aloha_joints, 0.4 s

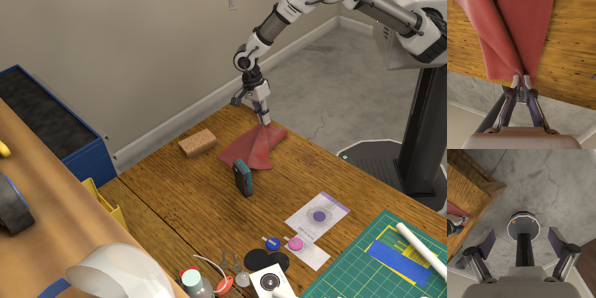R joints 117 -22 2 11 -113 24, 648 14 286, 0 0 -100, 0 -100 0, 96. L joints 131 6 89 -18 -54 57, 565 329 29, -20 18 -96, 72 -64 -27, 4. Torso joints 617. Camera 557 1392 915, 10 -72 -68, -99 -4 -11
[2.292, 0.098, 1.557, -0.322, -0.950, 1.000, 0.04, 2.043, -0.389, 0.036, 0.186, -1.969, 0.422, 1.00, 0.617]

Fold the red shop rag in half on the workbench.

[2.337, 0.147, 1.530, -0.321, -0.997, 1.052, 0.31, 2.050, -0.391, 0.049, 0.187, -1.962, 0.422, 1.00, 0.617]
